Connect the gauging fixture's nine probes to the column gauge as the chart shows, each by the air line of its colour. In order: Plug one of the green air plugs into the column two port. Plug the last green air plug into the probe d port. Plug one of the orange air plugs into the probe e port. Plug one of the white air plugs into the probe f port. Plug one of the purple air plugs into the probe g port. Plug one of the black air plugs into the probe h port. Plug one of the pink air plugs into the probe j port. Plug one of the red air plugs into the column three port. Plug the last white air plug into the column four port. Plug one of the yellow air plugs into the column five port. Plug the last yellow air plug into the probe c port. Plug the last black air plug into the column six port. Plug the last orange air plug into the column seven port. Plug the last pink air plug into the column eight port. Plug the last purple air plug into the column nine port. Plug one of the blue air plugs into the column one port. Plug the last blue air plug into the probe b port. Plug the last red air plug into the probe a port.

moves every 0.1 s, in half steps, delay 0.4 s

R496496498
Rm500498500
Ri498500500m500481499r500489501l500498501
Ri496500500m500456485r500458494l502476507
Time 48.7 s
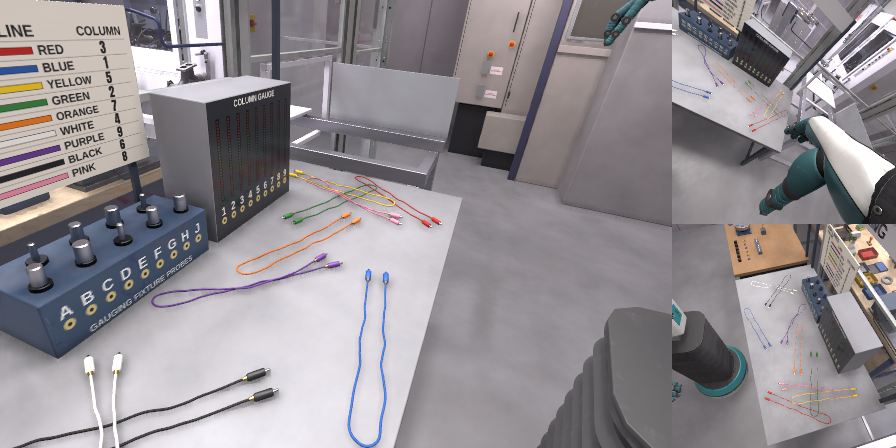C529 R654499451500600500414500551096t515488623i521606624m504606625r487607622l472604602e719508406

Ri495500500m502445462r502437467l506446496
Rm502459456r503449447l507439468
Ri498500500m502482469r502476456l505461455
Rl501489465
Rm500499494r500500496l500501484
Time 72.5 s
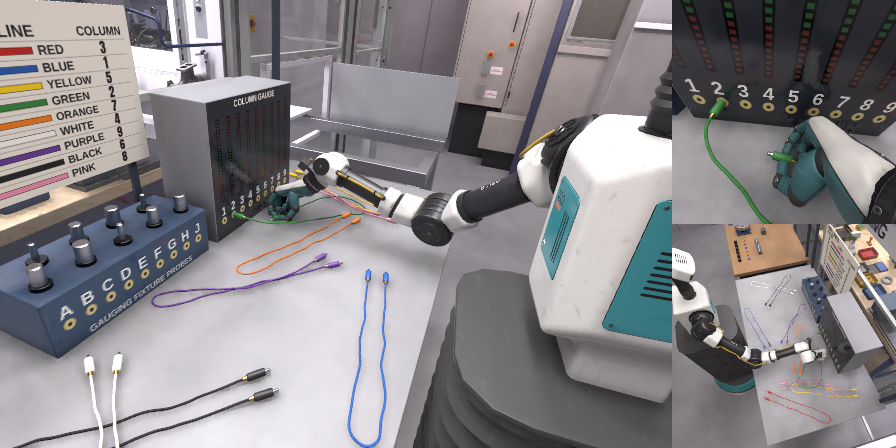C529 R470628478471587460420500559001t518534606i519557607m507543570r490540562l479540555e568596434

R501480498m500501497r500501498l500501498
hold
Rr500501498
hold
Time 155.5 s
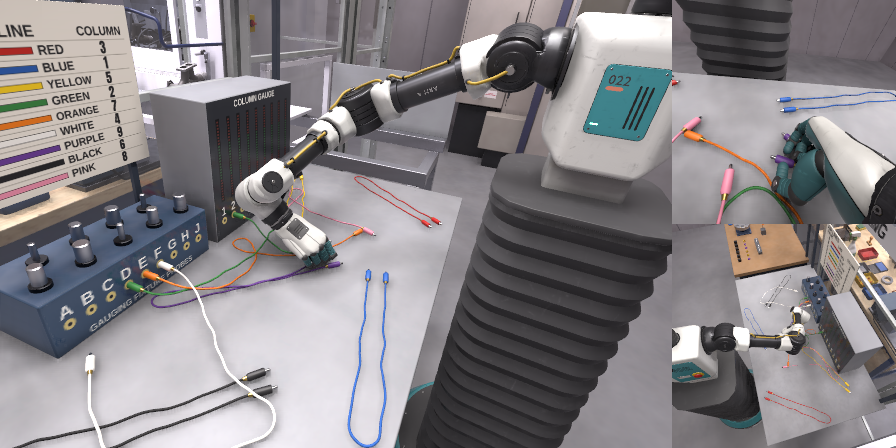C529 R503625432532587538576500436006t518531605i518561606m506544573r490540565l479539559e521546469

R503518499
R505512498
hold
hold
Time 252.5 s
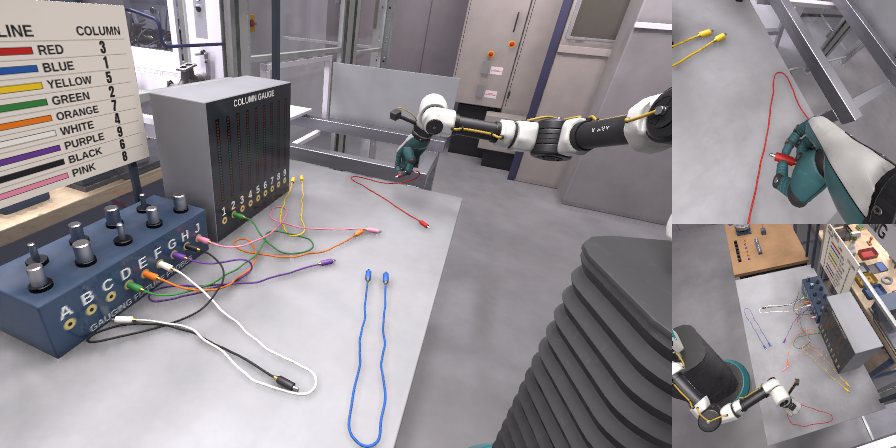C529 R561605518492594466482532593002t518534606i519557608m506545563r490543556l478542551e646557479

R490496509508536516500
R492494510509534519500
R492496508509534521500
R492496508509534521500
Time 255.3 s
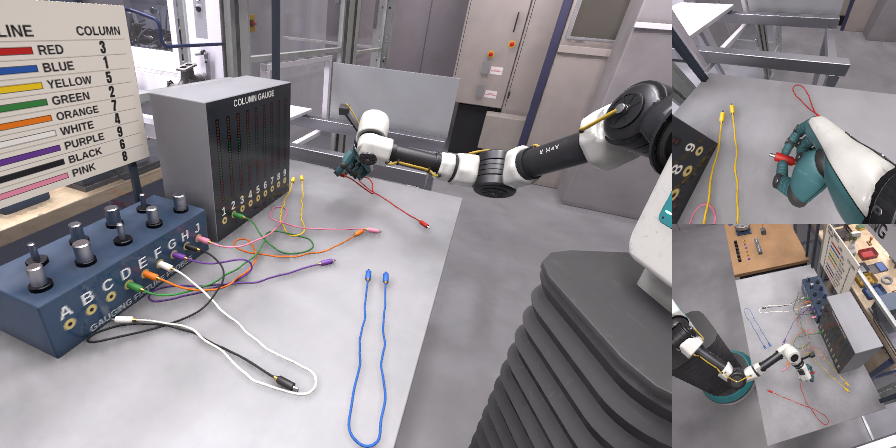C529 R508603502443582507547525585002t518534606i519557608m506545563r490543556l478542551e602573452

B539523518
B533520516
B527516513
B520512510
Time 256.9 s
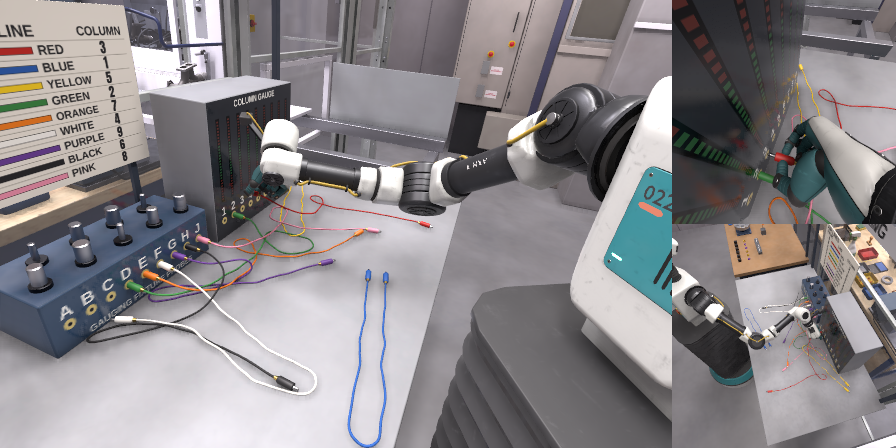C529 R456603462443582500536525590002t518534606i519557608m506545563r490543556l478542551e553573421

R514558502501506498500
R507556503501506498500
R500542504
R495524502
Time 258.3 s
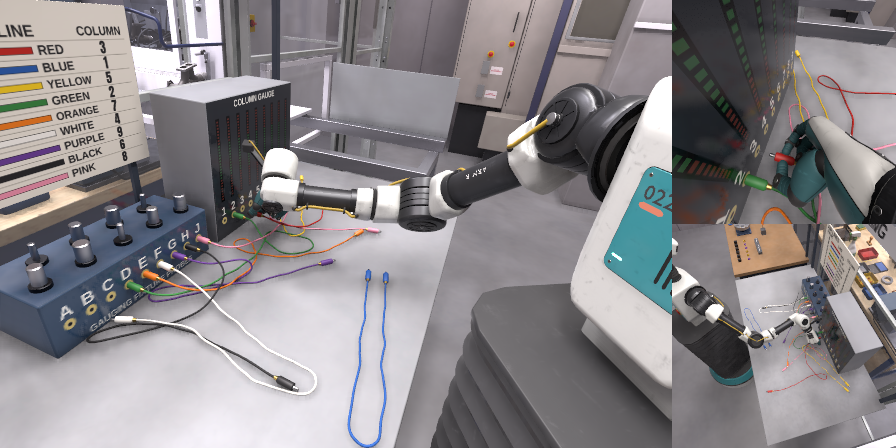C529 R458618464444583503540524588002t518534606i519557608m506545563r490543556l478542551e552579415

R492494503
R495496502
R495496502
R496494500
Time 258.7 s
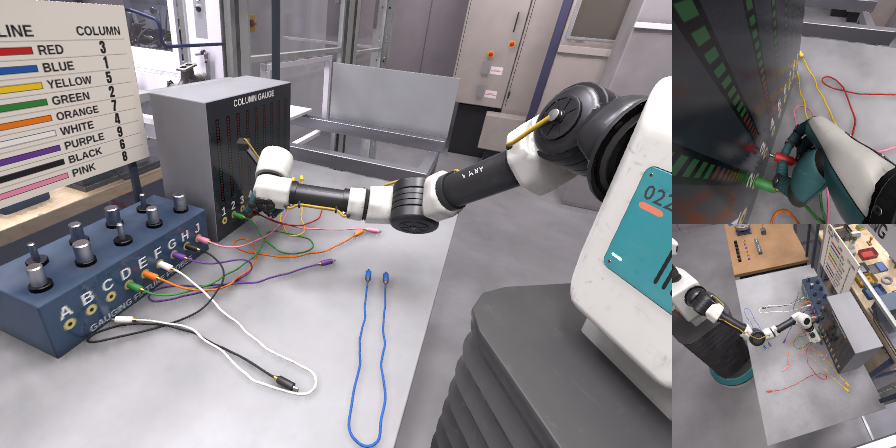C529 R454618465444583503540524588002t518534606i519557608m506545563r490543556l478542551e548579413

R496492498
R496492498t501506497
Rt502507496i501494497
R499494497t502508496i501492496
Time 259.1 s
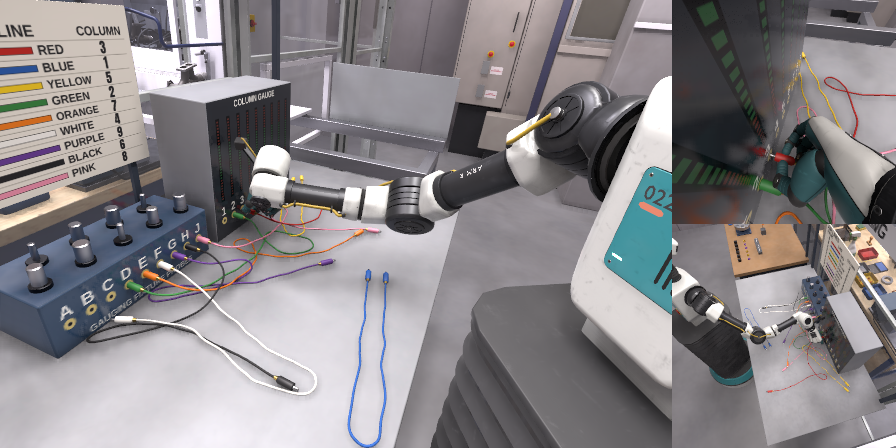C529 R453618466444583503540524588002t518534606i519557608m506545563r490543556l478542551e546578412

R499494497t502509495
Rt502510495i502490495
hold
Rt502516491i504484490
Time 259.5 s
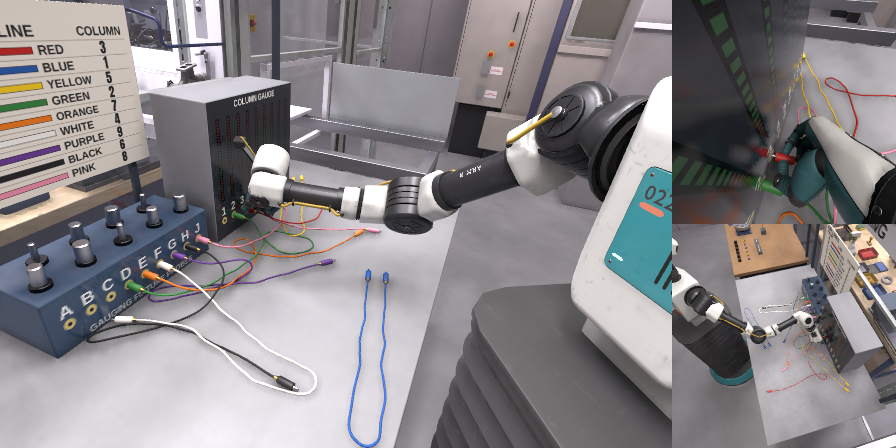C529 R452617466444583503540524588001t518535606i519557608m506545563r490543556l478542551e545578411

R494494498t502518490i503482488
R492492499
R490494498i504481488
R486492498t503518489
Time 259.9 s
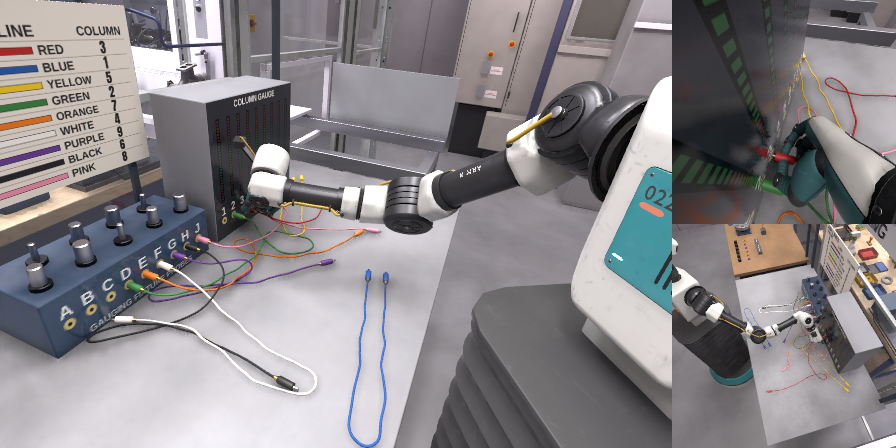C529 R452617466444583503540524588001t518535606i520557608m506545563r490543556l478542551e545578411

R481492499
R480492501
R483490499
R491492496
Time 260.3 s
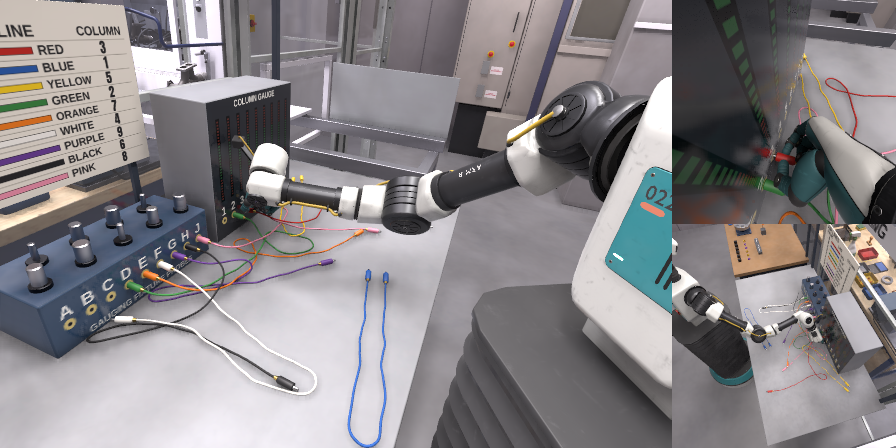C529 R452617466445583503541524588001t517535606i518557608m506545563r490543556l478542551e543578410

R502494496
R506496496
hold
hold
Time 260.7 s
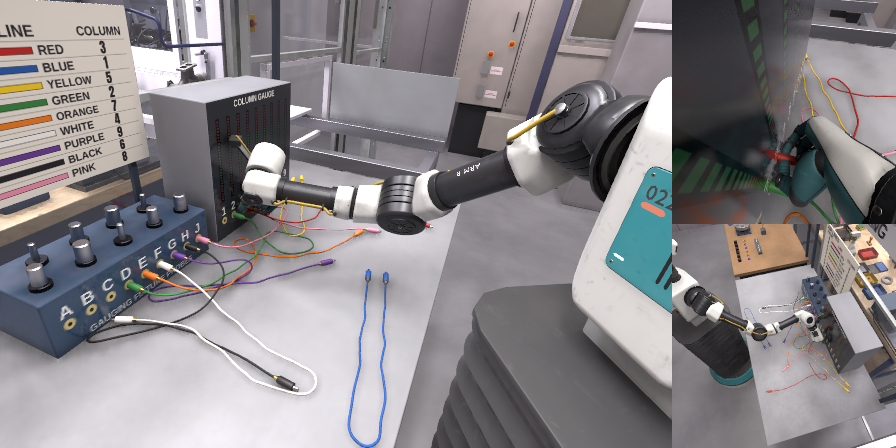C529 R450617466445583503541524588000t516536605i518557608m506545563r490543556l478542551e541577409

hold
Rt501510495i502489494
R499494497t500500499i500499500
R501492498t500498500i500502500
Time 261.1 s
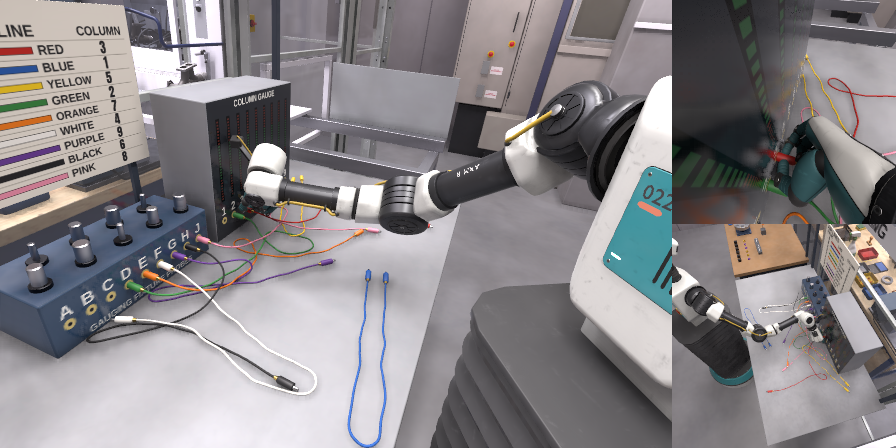C529 R451617466444583503540524588000t517536606i519557609m506545563r490543556l478542551e542577410

R503488497t500496500i499504500
R508484497t500493501i499508499m500499503r500499502l500499501
R515478489t500495501i499507499m500499506r500500504l501497503
R525468465501496498500i500504499r500499504l500499504
R534458438504488495500m500500506r500497504l500499503
R537458416506480492500i500499500m500500506r500498504l500501504
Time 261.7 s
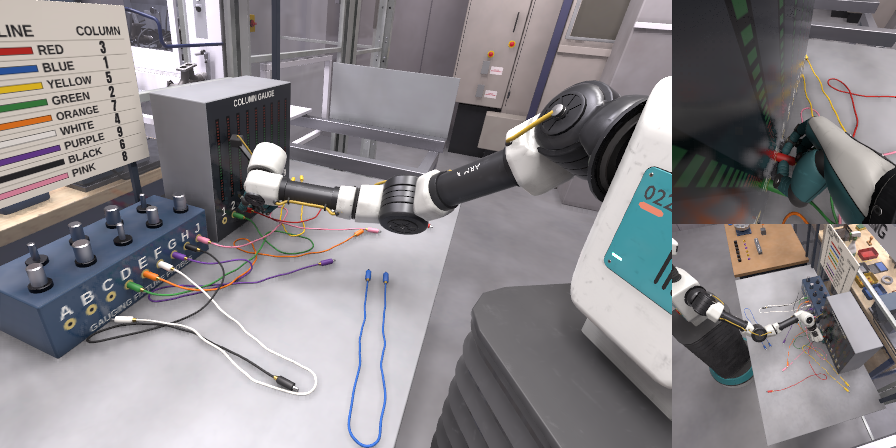C529 R451616466444583503540524588004t517533605i518560609m506545563r490543556l478542551e542577410

R535464404506476490500r500499505l501499505
R533468399507474488500
R530470400507474488500m500500501
R526474411504480491500r500500501
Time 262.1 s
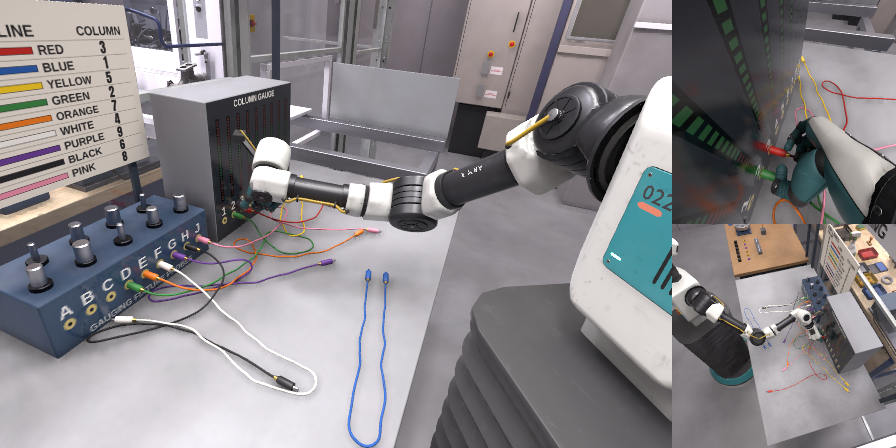C529 R454611460445584502538522590011t517529606i518566608m506544569r490541561l478540554e549578414

R518480430502488494500
R510486459
hold
R502496496
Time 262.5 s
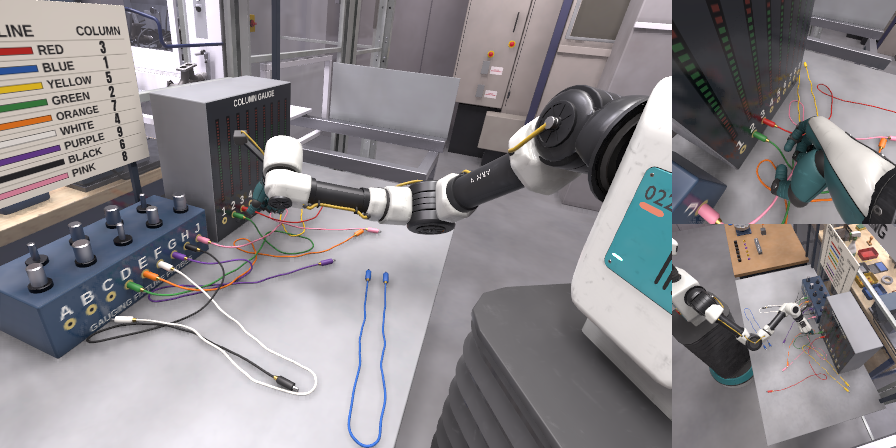C529 R461605442451587498524515596011t517528606i517565608m506543574r490540566l479539559e557581415

hold
hold
hold
hold
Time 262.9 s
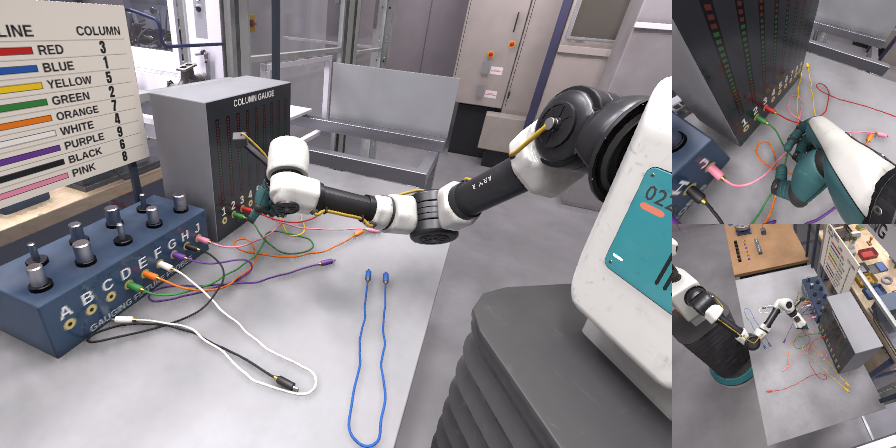C529 R464603432453588497519514597011t517528607i517565608m506543574r490540566l479539559e558584412

R499496497
hold
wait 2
B500501501
B501508505
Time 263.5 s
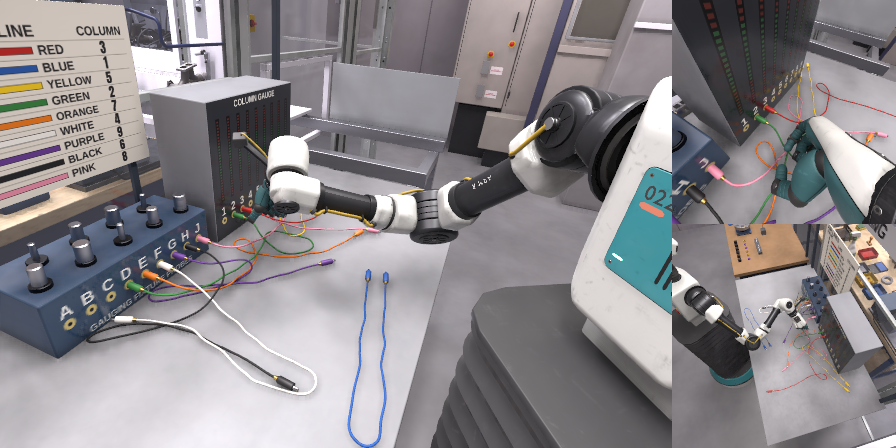C529 R464603432453588497519514597011t517528606i517565608m506543574r490540566l479539559e558584412

B502521513
B503535523
B504547531
B505556536
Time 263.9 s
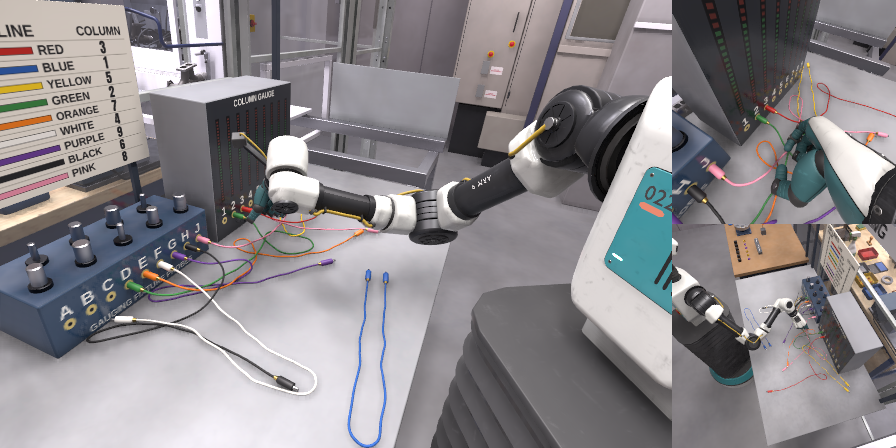C529 R463603432453588496519514597011t517528606i517565608m506543574r490540566l479539559e557584412

B506560539
B505558538
B505553535
B504543529
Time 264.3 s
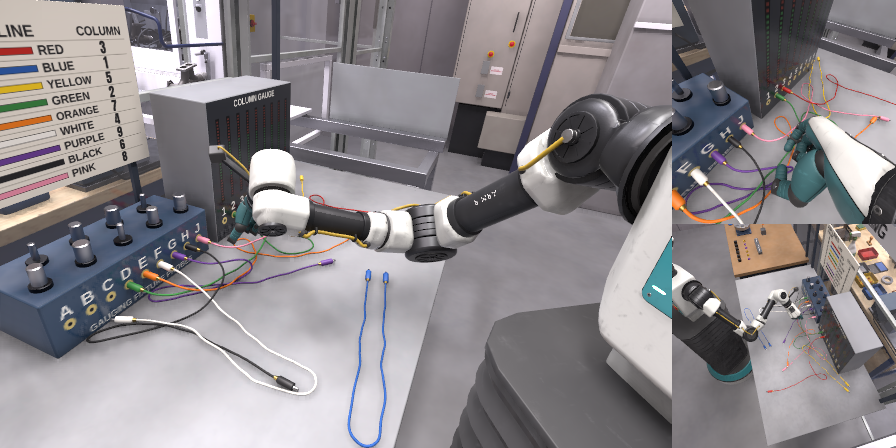C529 R457603406454588493512514598011t517528606i517565608m506543574r490540566l479539559e553585396

B503530520
B501515510
hold
hold
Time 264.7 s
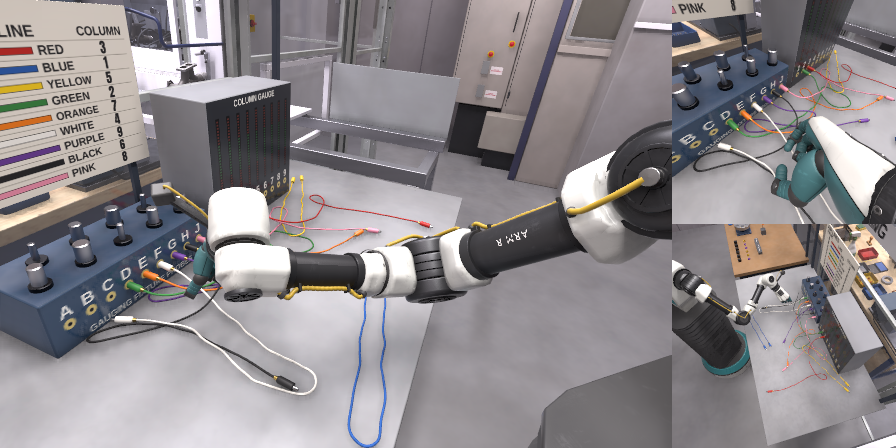C529 R450603366455588488501514599011t517528606i517565608m506543574r490540566l479539559e547584367

hold
hold
hold
hold
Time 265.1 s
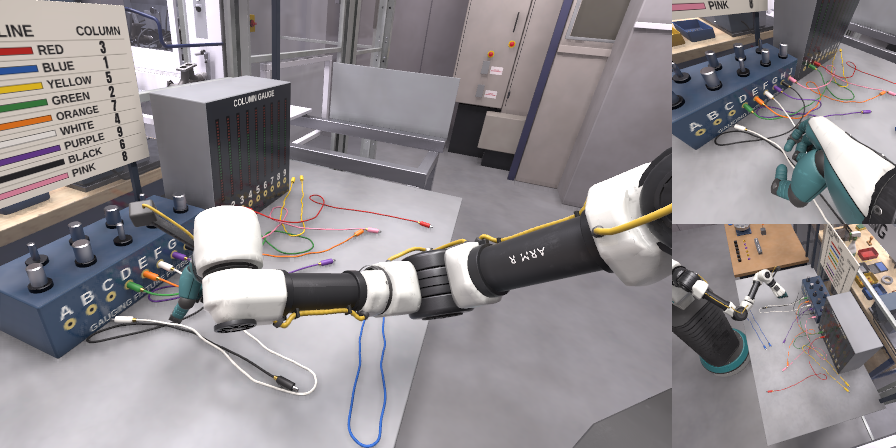C529 R450603357455588487499514599011t517528606i517565608m506543574r490540566l479539559e546584357

hold
hold
hold
hold
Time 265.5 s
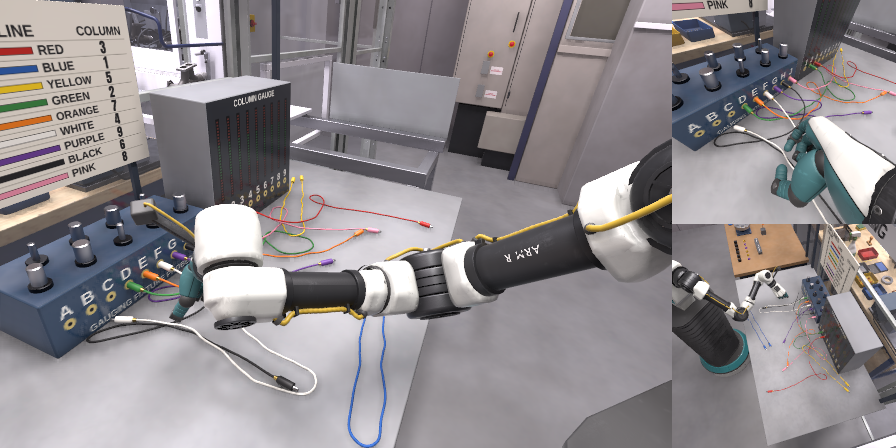C529 R450603357455588487498514599011t517528606i517565608m506543574r490540566l479539559e546584357

R521496485
R544494473500498500500
R567498458502492496500
R580502453500486494500
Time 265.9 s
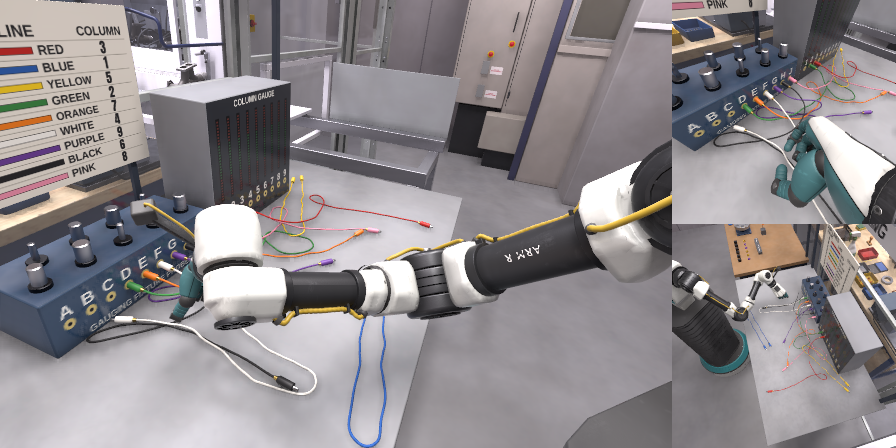C529 R449603357455588487499514599011t517528606i517565608m506543574r490540566l479539559e546584357

R587508447500484494500
R587508445500484494500
R586512444501482492500
R583514445501482492500
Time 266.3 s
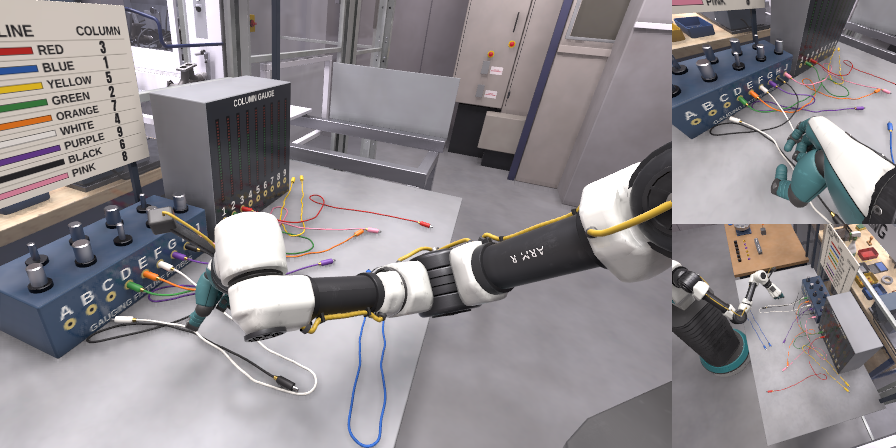C529 R458603352457589486496513599011t517528606i517565608m506543574r490540566l479539559e550585359

R571522453502488494500
R554524464502494496500
R530522480
R511514489
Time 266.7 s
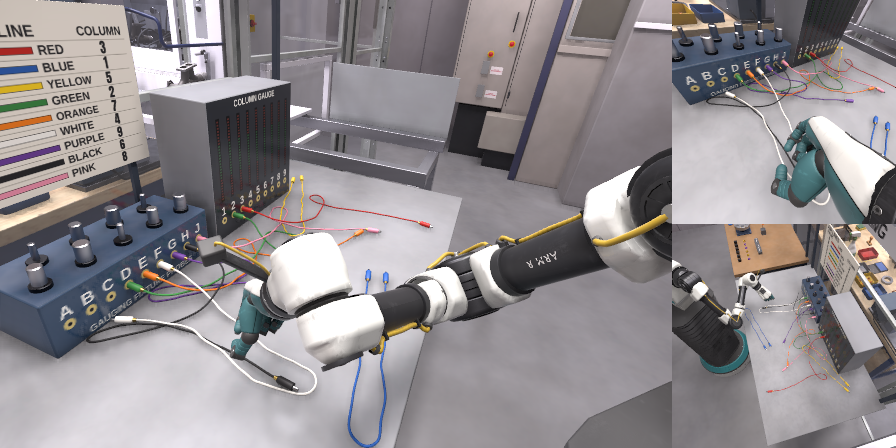C529 R476605341462591482485513598011t517528606i517565608m506543574r490540566l479539559e561588362

R502508496
R499502497
hold
hold
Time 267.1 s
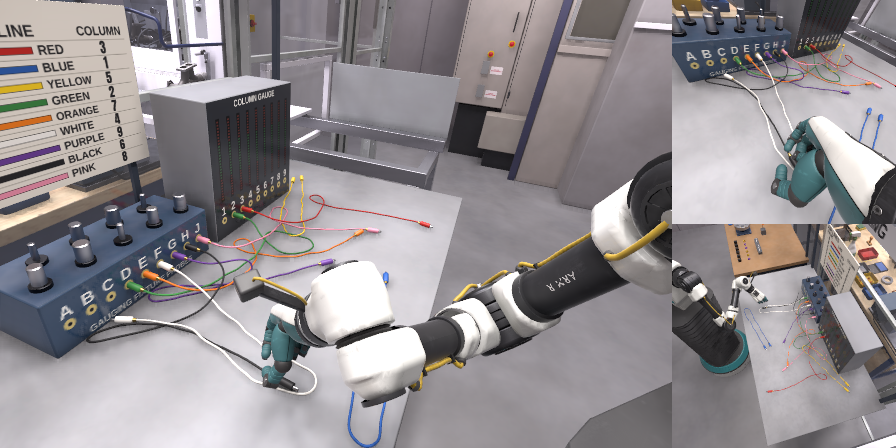C529 R485610336465592481481512597011t517528606i517565608m506543574r490540566l479539559e571596354

hold
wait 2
R500498496
hold
R499498497
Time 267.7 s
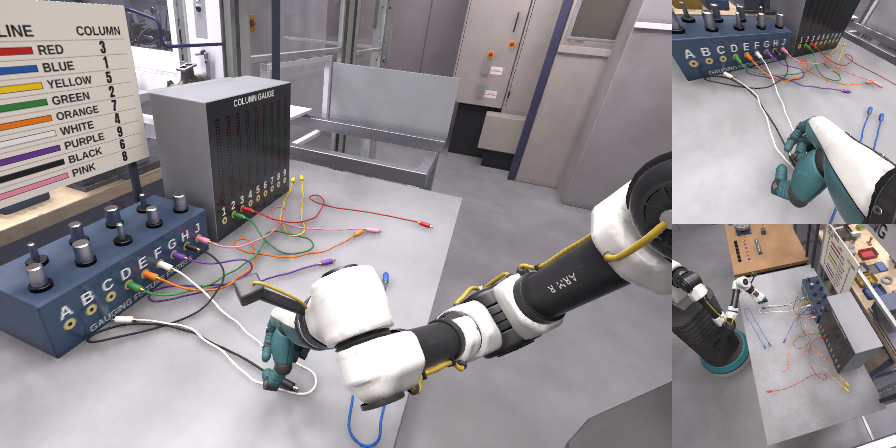C529 R485611336465592481481513597011t517528606i517565608m506543574r490540566l479539559e572596353

R499498497
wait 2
R490506503t499490501i498512500
R484516508t498484508i497521512
R482532508t499480515i498522517
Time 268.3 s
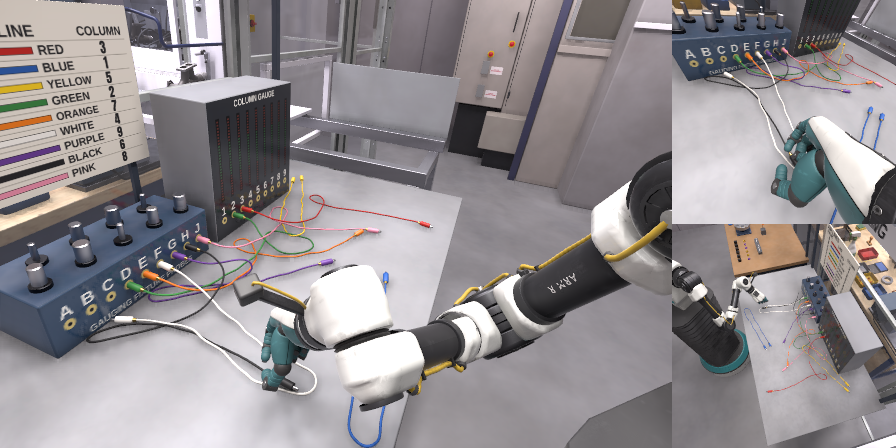C529 R485611336465592481481513597011t517528606i517565608m506543574r490540566l479539559e572596353

R488544504t500482515
R494544500t502488509
R498534499t501496503i500502501
R501522498t500499501
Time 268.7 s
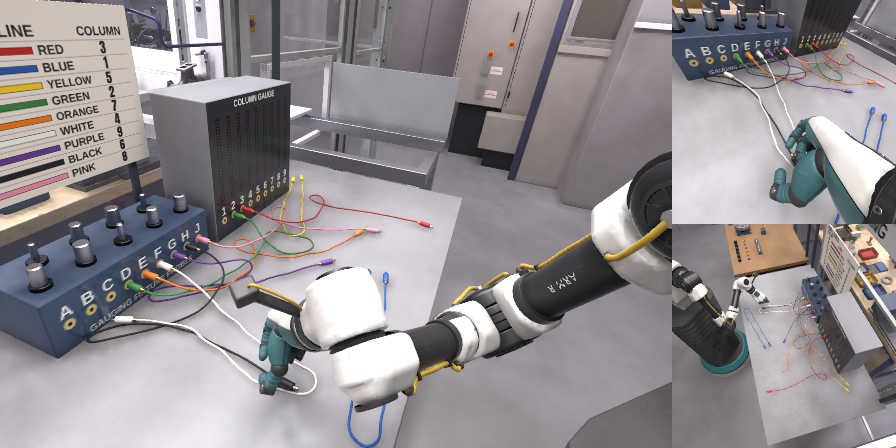C529 R483613337465592481481513597025t516520609i516576612m506543574r490540566l479539559e572596353

R498514499t499499500
R480504507t498498500
R459498516
R446498521t499500500
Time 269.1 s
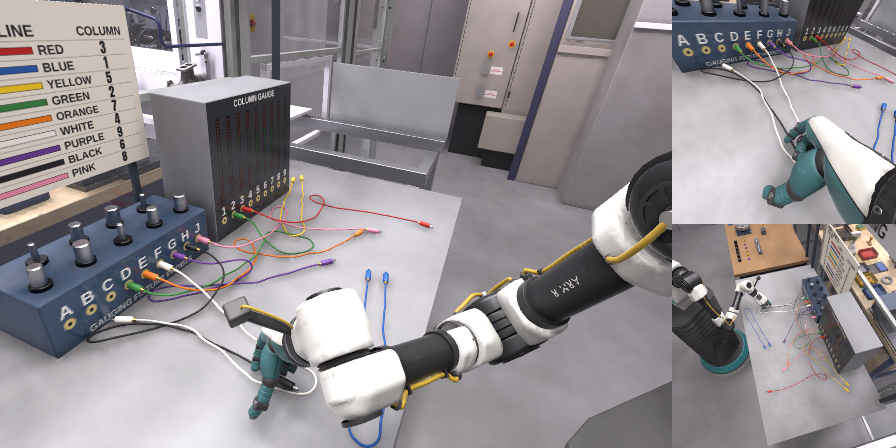C529 R481621337465592481481513597049t517502624i515590625m506543574r490540566l479539559e574598351

R444498520
R444498520
R444498520
R445498523i501501500
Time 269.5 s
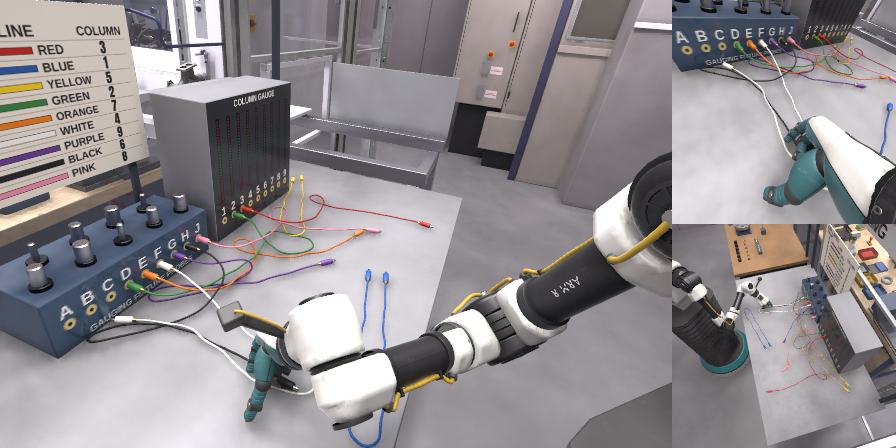C529 R478623339465592481481513597051t515501624i515591625m506543574r490540566l479539559e572597352

R448498522
R447498524
R445498523i500502500
R445498518
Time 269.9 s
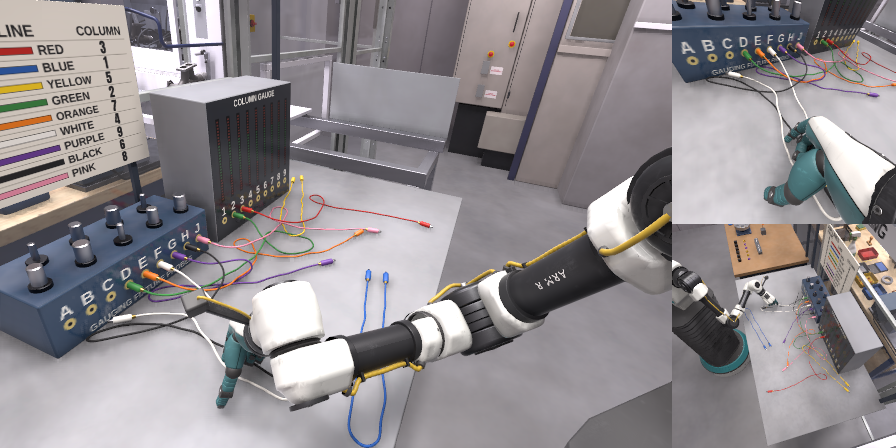C529 R467623344465592481481513597051t515502624i515591625m506543574r490540566l479539559e563595352

R445498508
R451500487
R460500466
R477498450
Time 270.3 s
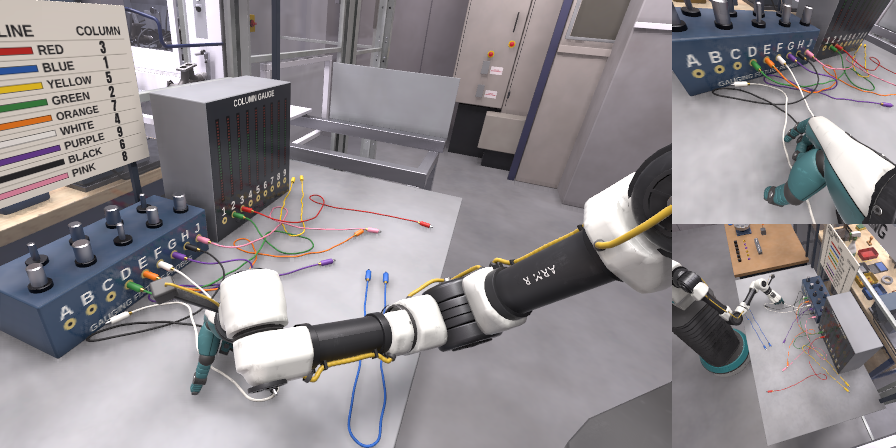C529 R456623349465592481481513597051t515502624i515592625m506543574r490540566l479539559e555593351

R495498444i500498501
R512498444
R525498445i500497501
R536498450i500496500
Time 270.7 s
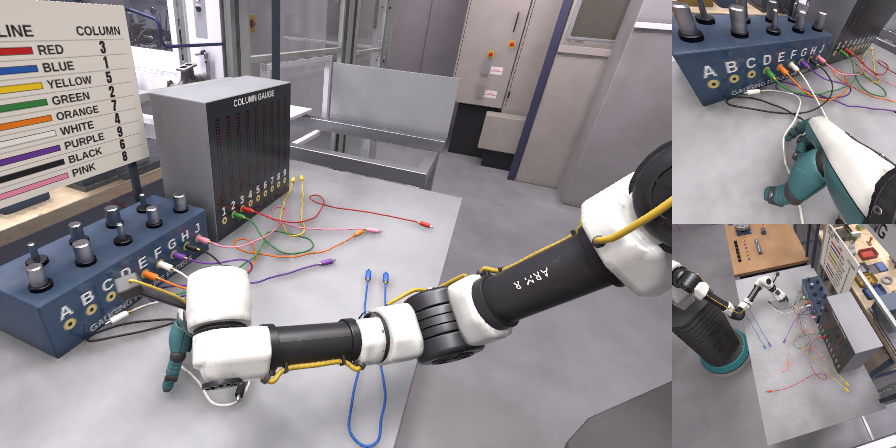C529 R446623347465592482481513597052t515502624i515594625m506543574r490540566l479539559e546593343

R544498455
R549498460i499497500
R548498461
R550498462
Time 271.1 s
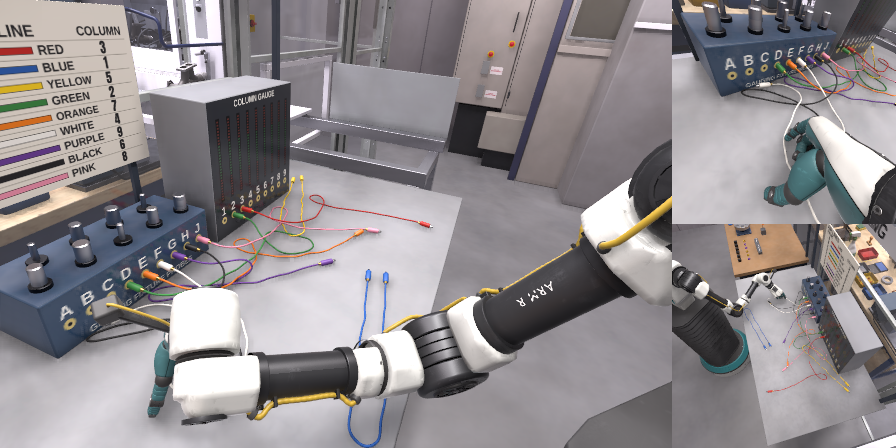C529 R447623337465592482481512597052t515502624i515594626m506543574r490540566l479539559e546597333

R552498463
R553498466
R551498465i500500499
R550498467
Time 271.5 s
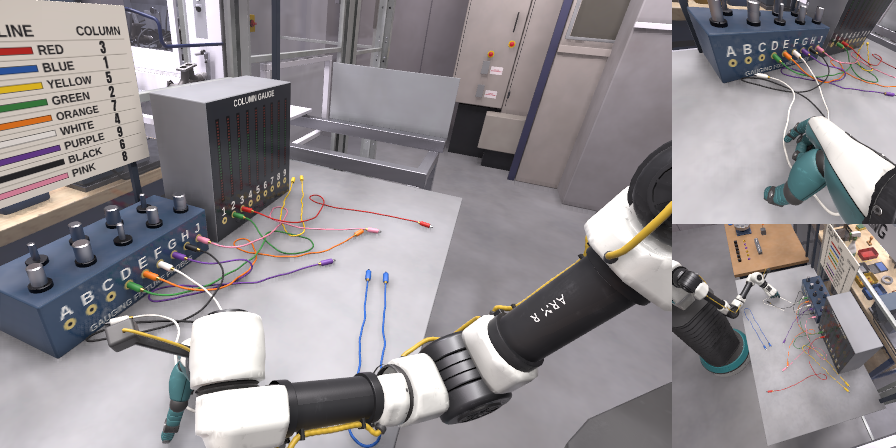C529 R455623329465592482481512597051t515502624i515591626m506543574r490540566l479539559e553601328

R548496468i500501500
R533484479
R515470491
R503446499
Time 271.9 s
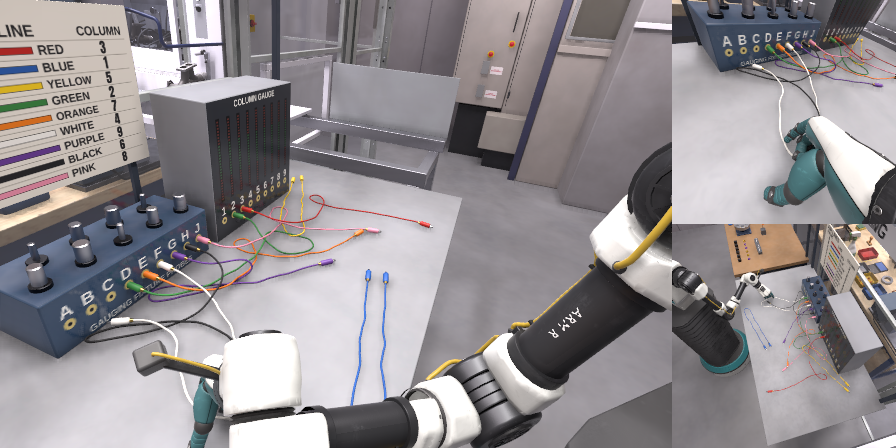C529 R465623322465592482481512597050t515502624i515590626m506543574r490540566l479539559e561604323

R500434500
R501450498
hold
R502494496
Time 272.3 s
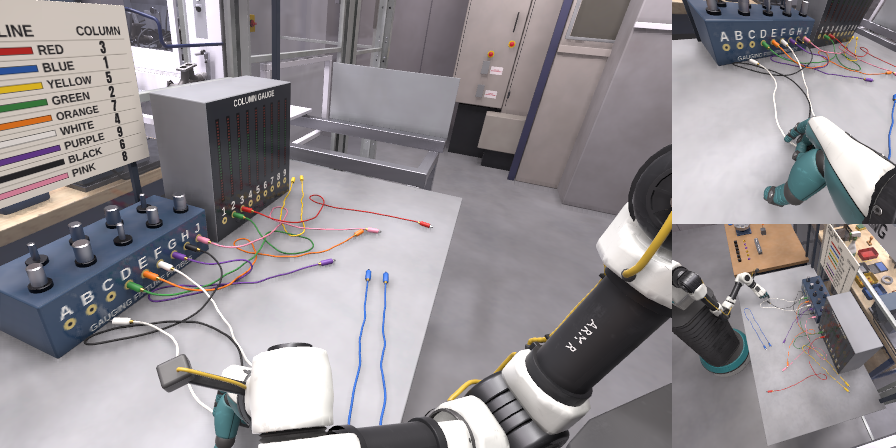C529 R472620318465592481481513597051t515502624i515592625m506543574r490540566l479539559e565606318

hold
hold
R486502523503514503500t501505497i500493492
R472506547505528504500t501511489i500489485
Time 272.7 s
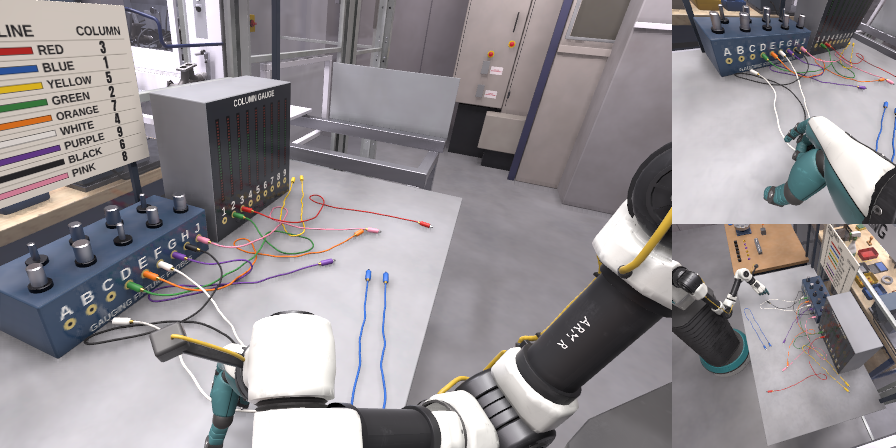C529 R472612318465592481481513597051t515502624i515592626m506543574r490540566l479539559e561605318

R466508555507532503500t501513483i501489483
R472506547506528502500t500510485i501491489
R475504540506524502500t500510492i502490496
R475504540506524502500t501510497i502490499
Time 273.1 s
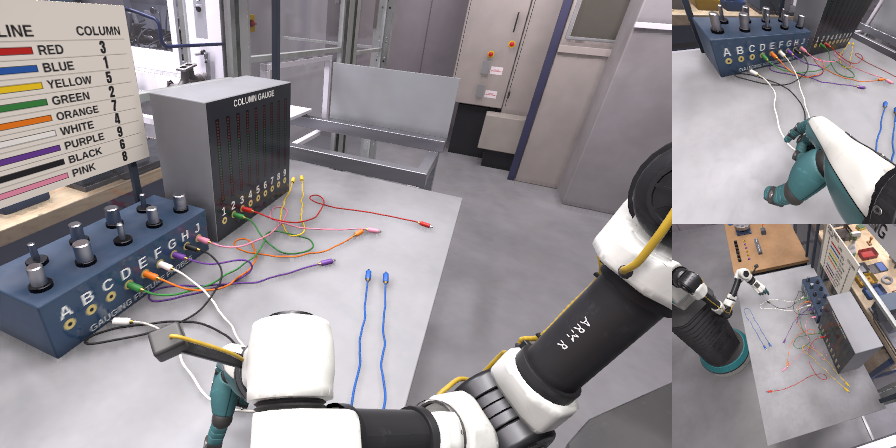C529 R471612319464592483484512598048t515503624i515589624m506543574r490540566l479539559e560605318

R475506540506526502500t501507500i500499500
R474506541506526502500t501506498i501495498m500500498r500500498l500500499
R477504540506524502500t500504500i500496500m500500501r501500500l500500501
R477504540506524502500t500499499i501493498m500500499r500500499l500500499
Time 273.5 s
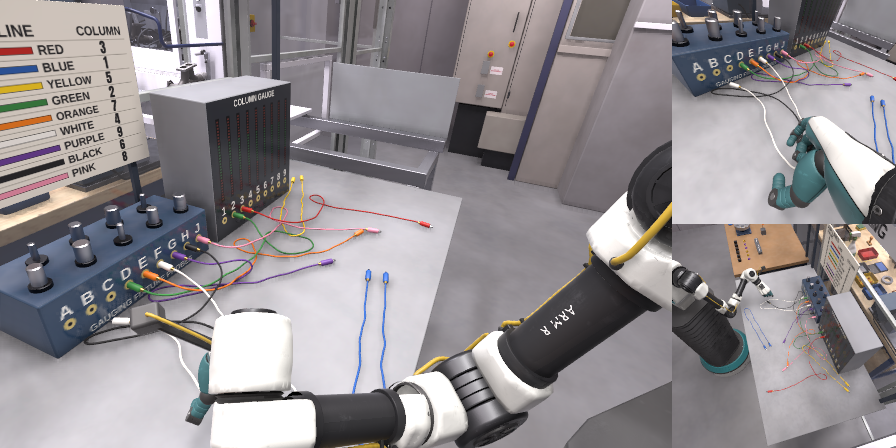C529 R464614330460592494503508600026t516518607i516574608m506543574r490540566l479539559e554602323

R478504538505524504500t500507498i502488496m500500498r500501498l500501498
R478504537505522504500t500501501i500500501m500500501r500500501l501500500
R479502535506520502500t500506499i500496500m499500500r500500499l501500500
R478502537506522502500t500498501i499505503m500500502r500500502l500500501
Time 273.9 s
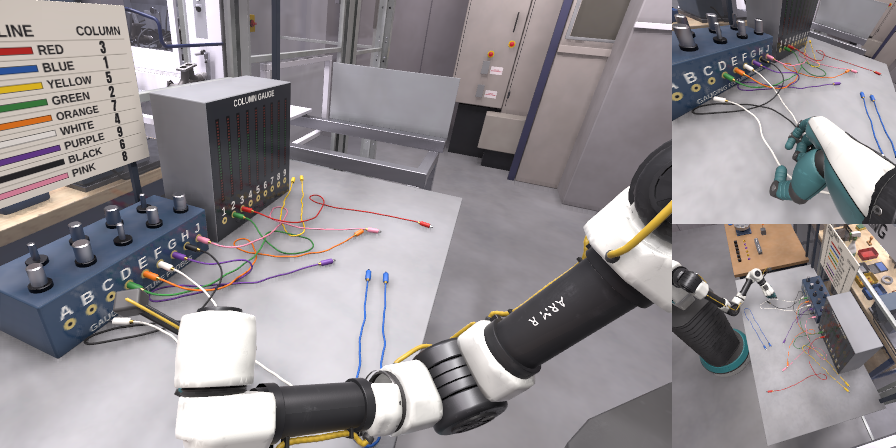C529 R459616339459591504520505598013t517527606i518567607m506543573r490540565l479539559e548599325

R476504538506524502500l500500501
R475504540506524502500
R485502526504516502500
R495498511
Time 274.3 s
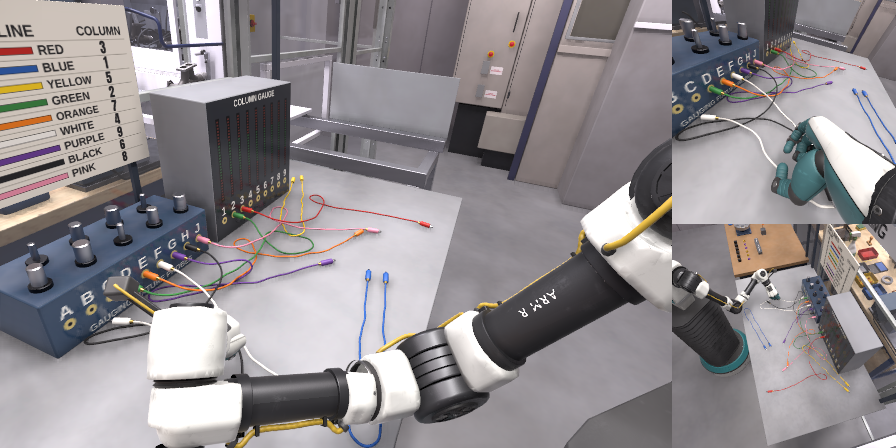C529 R454617347458590513535502594007t517531606i518562606m506543573r490540565l479539559e542596326

hold
hold
hold
hold
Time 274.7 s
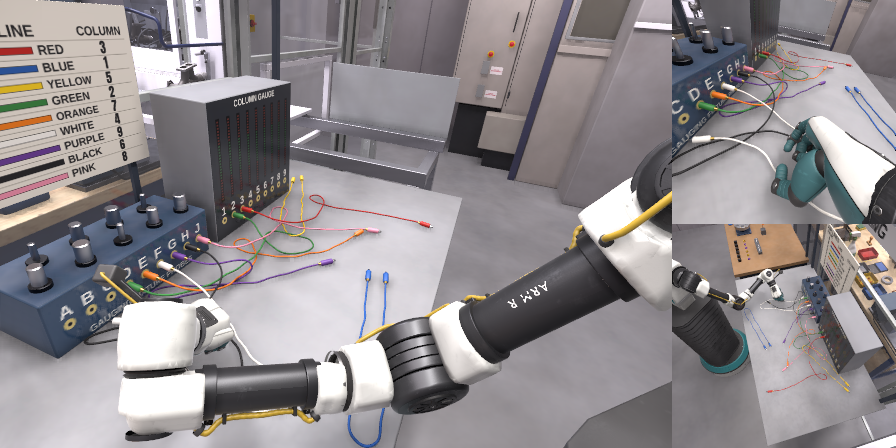C529 R450619354460589522548500588010t517529606i518564608m506543574r490540566l479539560e535592326

R503496499
R504496500
hold
hold
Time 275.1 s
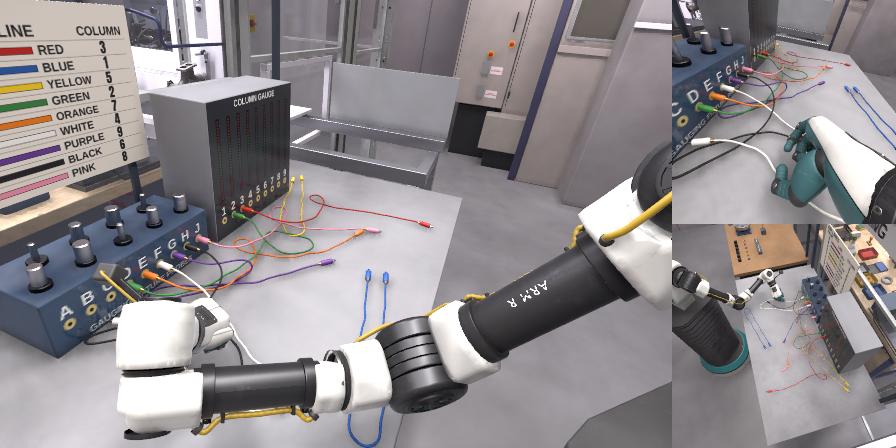C529 R450619354460589522548500587010t517529606i518564608m506543574r490540566l479539560e535592326

hold
R484508517
R468522535
R465534542
R473536534
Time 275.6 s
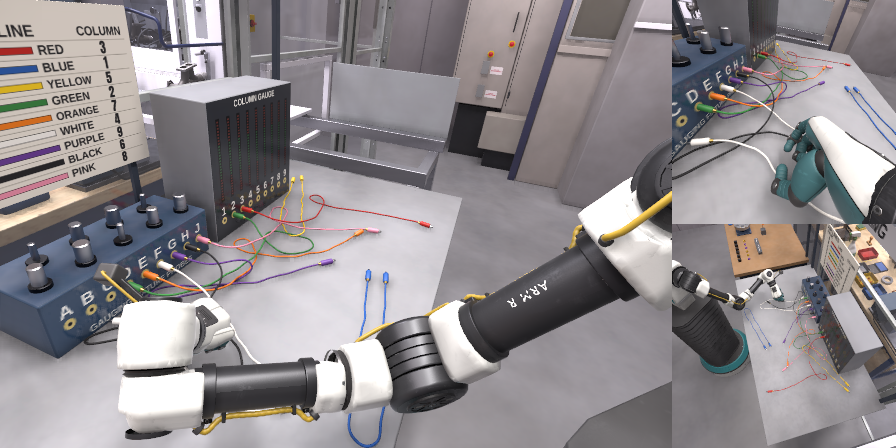C529 R450619354460589522548500588010t517529606i518564608m506543574r490540566l479539560e535592326

R485532520
R494524508
R500514500
R501508498
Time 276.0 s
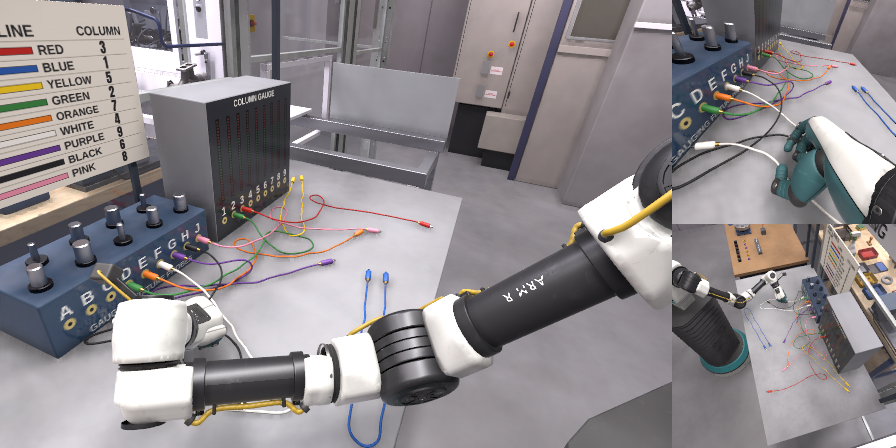C529 R445623360460589522548500587010t517529606i518564608m506543574r490540566l479539560e532589326

Rt500500501
hold
R503504499
Ri499501500
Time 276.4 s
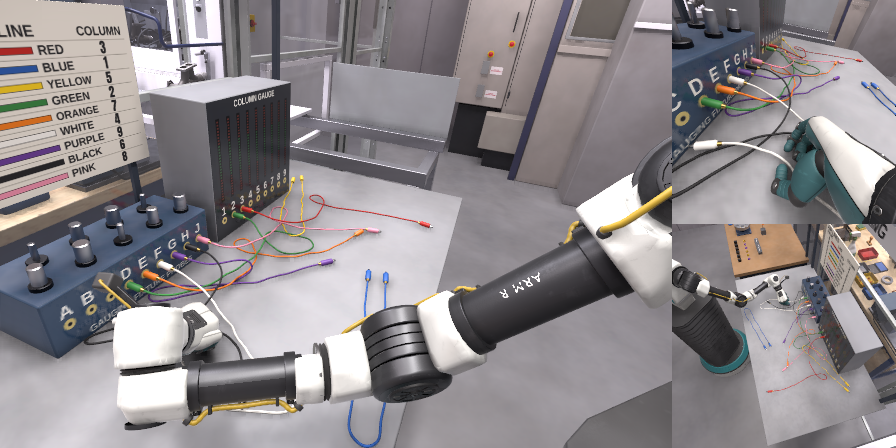C529 R443629363460589523549500587010t517529606i518564608m506543574r490540566l479539560e530588326

hold
Rt500504501i500496501
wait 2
Rt500503500i501495500
Ri501495500
